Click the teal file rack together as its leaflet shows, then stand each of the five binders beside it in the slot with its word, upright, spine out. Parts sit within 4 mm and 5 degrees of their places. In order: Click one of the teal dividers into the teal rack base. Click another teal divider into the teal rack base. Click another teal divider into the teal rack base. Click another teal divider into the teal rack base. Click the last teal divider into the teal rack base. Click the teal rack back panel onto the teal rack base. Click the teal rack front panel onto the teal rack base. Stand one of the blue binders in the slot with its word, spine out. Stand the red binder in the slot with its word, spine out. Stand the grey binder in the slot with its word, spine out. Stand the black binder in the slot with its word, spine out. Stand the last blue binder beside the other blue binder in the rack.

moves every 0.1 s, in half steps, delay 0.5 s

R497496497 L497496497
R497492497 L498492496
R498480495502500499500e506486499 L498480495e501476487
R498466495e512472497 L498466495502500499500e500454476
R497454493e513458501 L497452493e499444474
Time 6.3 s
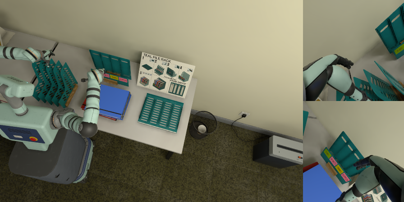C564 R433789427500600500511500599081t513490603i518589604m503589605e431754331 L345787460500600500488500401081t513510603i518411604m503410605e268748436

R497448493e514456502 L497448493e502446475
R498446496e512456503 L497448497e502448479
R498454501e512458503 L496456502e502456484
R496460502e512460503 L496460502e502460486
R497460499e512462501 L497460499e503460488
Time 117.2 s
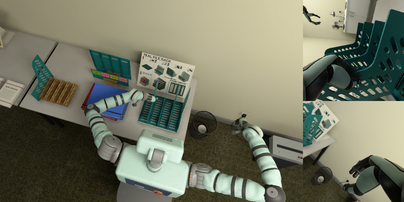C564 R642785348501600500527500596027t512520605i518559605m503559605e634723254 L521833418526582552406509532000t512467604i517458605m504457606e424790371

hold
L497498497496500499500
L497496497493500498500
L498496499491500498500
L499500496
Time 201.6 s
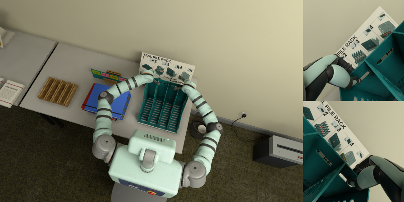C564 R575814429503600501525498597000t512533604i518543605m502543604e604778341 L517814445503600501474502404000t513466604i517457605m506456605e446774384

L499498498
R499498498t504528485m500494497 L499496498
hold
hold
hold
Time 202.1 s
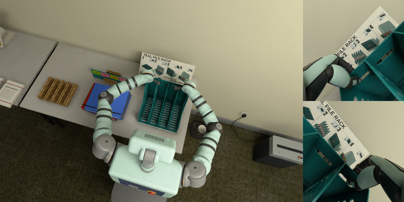C564 R575814429503600501525498597000t512533604i518542605m504543604e604778341 L517814446503600501473501404000t513466604i517457605m504457605e446774384

Rt503522490i498484492m500496498 Lt504478490i500513494m498511494
Rt501508497i499494497m500499499 Lt501492497i500504498m499503498
Rt500499500i500501500m500501500 Lt500501500i500499500m500499500
Rt500499500i500501500m500501500 Li501498500
Rt500499500i500502500m500502500 L499498498t500501500i500498500m500498500
Rt500499500i500502500m500503500 Lt501501500i500497500m500498500
Rt500495500i500507500m500506500 Lt501505499i500494500m500495500
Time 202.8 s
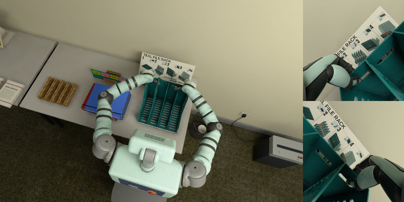C564 R575814429503600501525498597000t512533604i518543605m505543605e604778341 L517814446503600500473501404000t513467604i516457605m507457605e446774384

Rt501489500i500513500m500511501 Lt500511499i500488500m500489500
Rt501485500i500516500m499515501 Lt500514500i501485501m500488500
Rt501490500 Li501488501m498489500
Lt500505500
Rt500499500 Lm498497500
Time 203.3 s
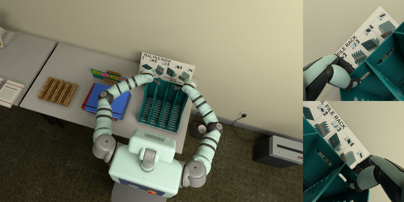C564 R575814430503600501525498597004t512530604i518545605m505546604e604778341 L517814446503600500474501404004t513470605i517454604m506453605e446774384

hold
Li500499500
R499496498
R501490498 L501490498
R501480496 L501480496
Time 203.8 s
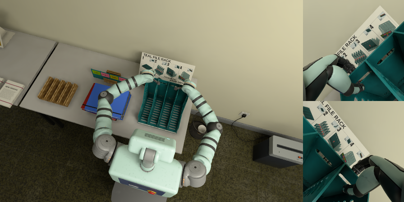C564 R575814430503600501525498597033t513516605i518562605m504562606e604778341 L517814446503600500474501404032t513483604i518439605m504438605e446774384

R501466487 L500464492
R500454477 L497448482
R494448458 L495446460
R491448438499502502500 L495452439501500502500
R492456426 L496460426499502502500
R493464423497502503500 L495468423499502502500
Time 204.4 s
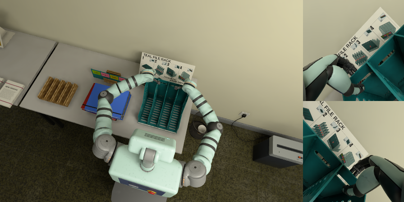C564 R576810429503600501525498597034t513516605i518562605m504562606e605776341 L517810445503600500474501404033t513483604i518438605m504438605e445772384

R493476440 L497476438499502502500
R495484462 L499484461
R497492482 L499492482497500503500
hold
R499498498
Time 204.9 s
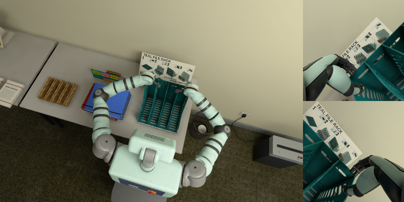C564 R574798413501600501526498596034t513516605i518562605m504562606e615772334 L516799429502600501473502404033t513483604i518438605m504438605e438766384

hold
hold
hold
L499496496
L499496496
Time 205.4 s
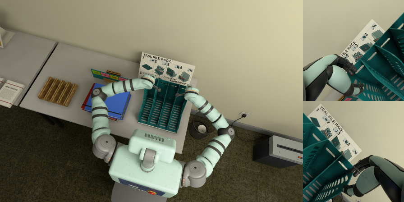C564 R573797408501600500527500596034t513516605i518562605m504562606e617771333 L516797425500600500472500404033t513483604i518438605m504438605e437765384

hold
L499496498
hold
hold
B500502500
B501508500
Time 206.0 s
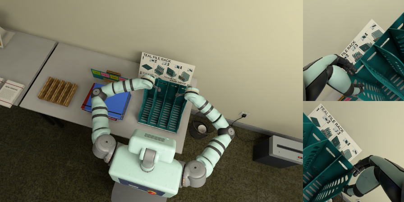C564 R573797408501600500527500596034t513516605i518562605m504562606e617771333 L516797424500600500472500404033t513483604i518438605m504438605e437764384

B501516500
B502524500
B503532501
B503540501
B503547501
B504552501
B504557501
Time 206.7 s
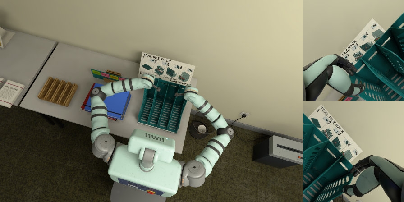C564 R570797409500600500527500596034t513516605i518562605m504562606e611771335 L512797426500600500472500404033t513483604i518438605m504438605e431764386

B505562501
B505566501
B505567501
B505568501
L499496496 B505569501
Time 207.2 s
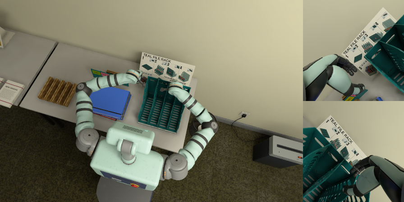C564 R545797418501600500526500596034t513516605i518562605m504562606e586771345 L487797435500600500473500404033t513483604i518438605m504438605e406764395

B505568501
B505566501
B505562501
B504558501
B504553501
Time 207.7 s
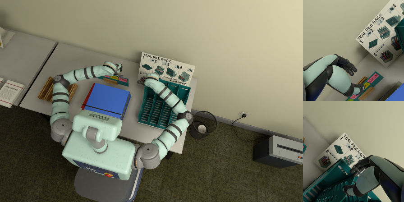C564 R509797431501600500526500597034t513516605i518562605m504562606e550771358 L452797448500600500473500404033t513483604i518438605m504438605e370764408

B504548501
B503541501
B503534500
B502526500
B501517501
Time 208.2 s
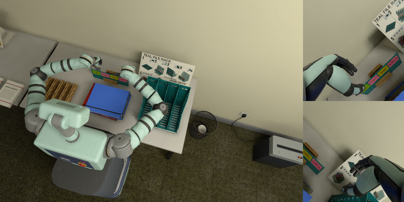C564 R475797444501600500526500597034t513516605i518562605m504562606e518771370 L418797459501600500473500404033t513483604i518438605m504438605e338764419

B501509500
hold
hold
hold
hold
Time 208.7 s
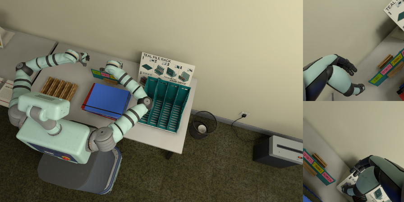C564 R457797450501600500525500597034t513516605i518562605m504562606e502771375 L399797466501600500474500404033t513483604i518438605m504438605e322764425

hold
R498506509t500499500i500501500m500501500 L498508509t500501500i500499500m500499500
R505518519 L505520519
R514534536500502500500 L514534538
R519548549 L520546553500502500500
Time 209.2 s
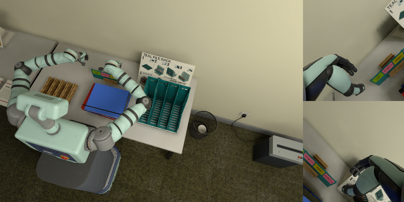C564 R457797450501600500525500597034t513516605i518562605m504562606e501771376 L399797466500600500474500404033t513483604i518438605m504438605e321764425

R519562555 L518558559
R518570553500502500500 L515568556502502499500
R514578536 L510576539500502500500
R507588517500500500500 L508584521498502501500
R501594502498500501500 L506594509498500501500
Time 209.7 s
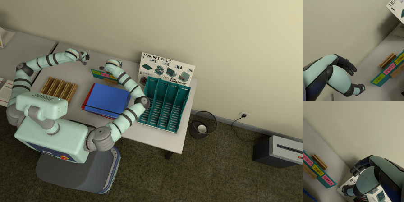C564 R458803457501600499526500596035t513515605i518563605m504563606e498775378 L401803473500600499473499404035t513484604i518437605m504437605e326769426

R499598496496500501500 L504602501498500501500
R497596497496500501500 L501600496496500501500
R498588499497500503500t500503500i500497500m500497500 L498590494496500499500t500498500i500503500m500503500
R498572501t500505500i500495500m500495500 L497574495t500496500i500505500m500505500
R498556501500500500500t500505500i500495500 L499556496500500500500i500505500
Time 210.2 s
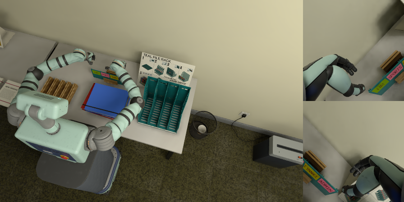C564 R462825467501600497527503596036t513515605i518563605m504563606e491785380 L404825484499600497472497404035t513484604i518437605m504437605e335781424

R499536498t500508499i500496499m500497499 L501536496t499500500i500501500m499500500
R501520498t500501500i500499500m500499500 L499520496t500492499i500505499m500502499
Lt500500501i500501500m500501500
Rt500498500 L499498498t500496499i500504499m500502499
Lt501486496i500510497m500506498
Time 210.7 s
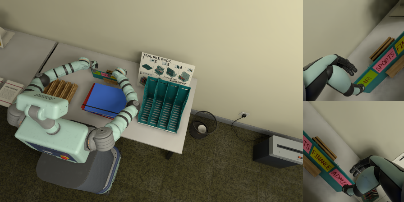C564 R462848467499600493527507596031t513517605i518561605m504561606e485794379 L405848484499600493472493404031t513483604i518439605m504439605e339790421

Rt500505500i500495500m500494500 Lt500497500i500503500m500504500
Rt500504500 Lt500500501i500501501
Rt500504500i500495500m500494500 Lt499503502i500499502m500502501
Rt500504500i500495500m500494500 Lt500499501i500502501m500503501
Ri500495500m500494500 Li500504500m500504500
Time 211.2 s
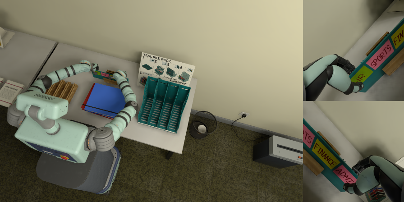C564 R462854468499600493527507596025t513521604i518558605m504558606e483796379 L405854484499600493472493404021t513477604i518445605m503443604e341793420

Rt500504500i500495500m500494499 Lt500496500i500505500m500504500
R499498498t500504500i500495500m500494499 Lt500496500i500505500m500505500
Rt500504500i500495500m500495500 Lt500496500i500505500m500504500
Rt500504500i500494500m500498500 Lt500496500i500506500m500505500
R499496496t500504500m500501500 Lt500501500m500505500
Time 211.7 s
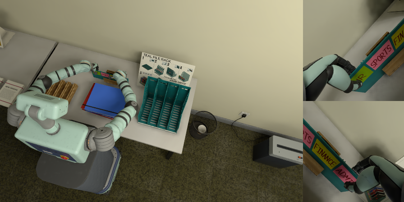C564 R462854468499600493527507596012t513526604i518551605m504550606e483796379 L405854484499600493472493404012t513473604i518449605m504448605e341793420

R499492496t500502500i500497499m500499499 L499492496t500496498i500504498m500501499
R499486498t501511496i499491496m500494497 L499486496t501483494i499510495m500503498
R498470499t502521490i498484492m500490495 L499470496t503473487i498516491m500506495e496482507
R498450494t504529484i498481489m501489494 L497450495t504471485i498518490m501508495
R500432492502500499500t504529484m501491495e519472503 L494430493502500499500i498519490
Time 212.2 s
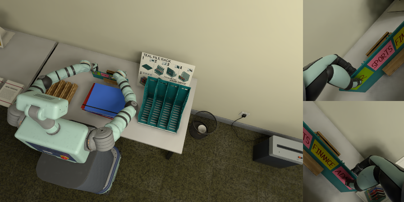C564 R462854468499600493527507596001t513531605i518545606m504545606e483796379 L405854484499600493472493404001t513469605i518456606m504455605e341793420

R500416494504500499500t504529484i498481489m500490495e522464506 L494414491504500499500
R498402492504500499500t503529485i498481490e522462504 L493404489504500499500t503473486
R495394489506500498500t503528485e524462504 L493396488504500499500t503474486i498520489m499508496
R494394479506500498500e527460499 L490394480506500498500
R493400465504500499500 L491404467
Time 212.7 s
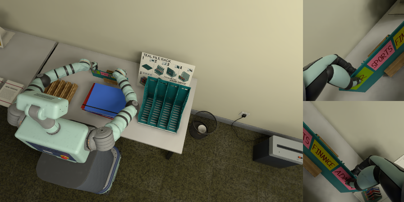C564 R462846468499600494527506596000t513533604i518542605m506543605e487792379 L404846484499600494472494404000t513467604i518457605m504456604e337788422

R489414445 L488420449502500499500
R484434424 L483438430
R476454409500500500500 L477456415
R472472402 L475472405
R471484398 L472486402
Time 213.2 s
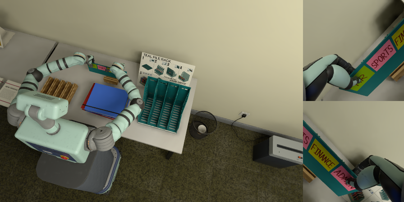C564 R461820464501600499527500596000t514533604i518543605m506543605e495782378 L403820480501600499472499404000t513466603i518457605m504456604e328777425

R473492398 L469494401
R476498401 L469498401
R477502407 L472498404
R479500423 L477496421
R486500446 L485496444499500502500
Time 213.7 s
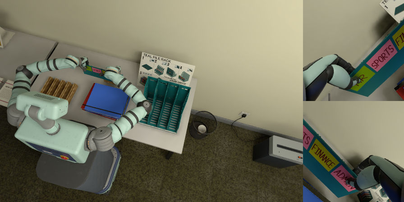C564 R455806442501600502527498596000t514533604i518543605m506543605e505777370 L398807459501600501472501404000t513466603i518457605m504456604e316771423

R492500469 L491500467
L496500486
R499498496
hold
hold
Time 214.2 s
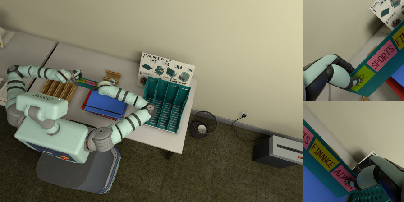C564 R448806418501600501527498596000t514533604i518543605m506543605e510773366 L391807435501600501472501404000t514466603i518457605m504456604e310767421

B500498500
B498493500
B496485500
B495476499
Lt503475487m500509495 B493467499
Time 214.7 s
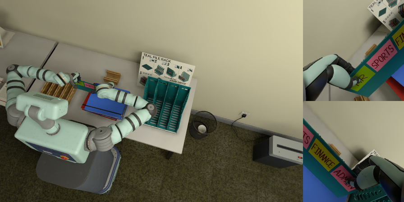C564 R448807415501600500527500596000t514533604i518543605m506543605e510773366 L390807432500600500472500404000t514466603i518457605m504456604e310767421

Rm499488494 B491460499
B489454499
B488449499
Rm502490495 B487443499
B486439499
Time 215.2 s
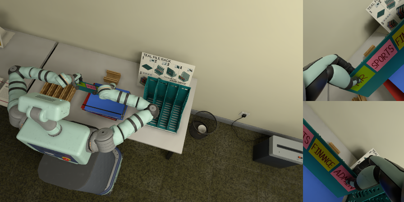C564 R454807412501600500527500596000t514533604i518543605m506543605e520773360 L396807428501600500471500404000t513466603i518457605m504456604e320767417

B485436499
Rm498488493 L503496497 B484434498
B484433498
B485433499
B485434499
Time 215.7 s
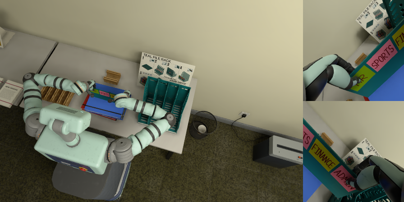C564 R480807398501600500527500596000t513533604i518543605m505543606e546773346 L423807415501600500471500404000t513466603i518457605m503456604e346767403

Rm500489494 B485437498
B486440498
B487445499
Rm497487492 B489450499
B490455499
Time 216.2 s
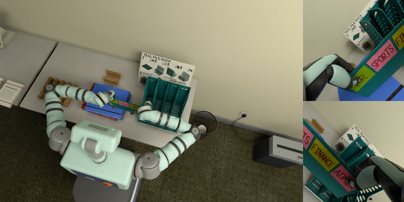C564 R515807379501600500528500596000t514533604i518542605m504543606e580773327 L457807396500600500471500404000t513466603i518457605m503456604e380767385

B491462499
Ri498481490m500489493 B493470500
B495478500
Rm501490494 B497486500
B498494500
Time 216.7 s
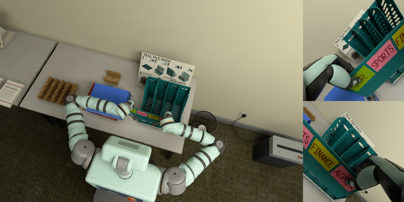C564 R544807363501600500528500596000t514533604i518542605m505543606e607773312 L486807380500600500470500405000t513466603i518457605m503456604e407767370

Rm502491495
hold
hold
Lt502475487m501510494
hold
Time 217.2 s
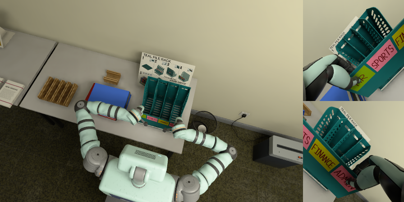C564 R555807357500600500528500596000t513533604i517542605m502543605e616773306 L498807374500600500470500405000t513466603i518457605m503456604e417767365

hold
hold
hold
R502508506500498500500 L499510502
R506522513502496499500 L502526506502498499500
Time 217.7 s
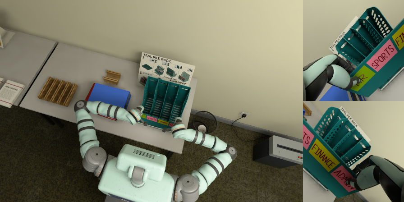C564 R554807357501600500528500596000t513533604i517543605m501543605e616773306 L497807374500600500470500405000t513466603i518457605m503456604e417767365

R510546514504496499500t502528485m503490494 L505546509504496499500
R510568512506496498500 L505566511508496498500
R504584507512498497500 L502584506512498497500
R501594502515500496500 L498594501513498496500
R500598500515498496500 L498594499515500496500
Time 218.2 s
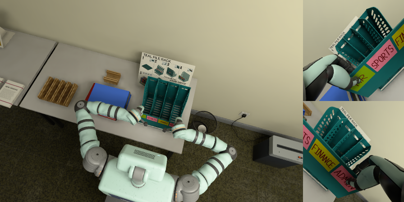C564 R555808358500600500527500596000t513533604i517543605m501543605e616776305 L498809375500600500470500405000t513466603i518457605m502456604e417769365

R502594499513498496500 L498588499515500496500
R501578502512500497500 L501578502512500497500
R501560504508500498500 L501564504508500498500e502532487
R501540504504500499500 L499542504
R501522504 L499522504
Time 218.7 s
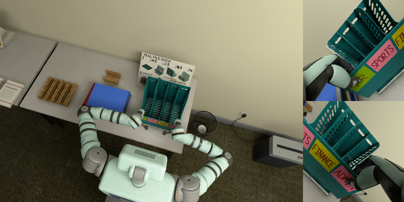C564 R556830361503600509525491596000t513533604i517543605m502543605e614794298 L499831377503600508473509404000t513466603i518457605m502456604e417787360

L501508502
R499500498
hold
hold
hold
